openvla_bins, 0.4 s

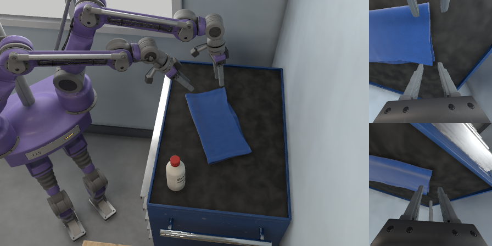R 16 -149 1466, 58 41 70, -33 -67 67, 38. L 136 -170 1482, 14 68 72, -29 -67 69, 38. Camera 1134, 0 -61 -79

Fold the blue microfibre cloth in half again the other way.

132 138 135 128 123 125 120 125 136 137 130 123 117 122
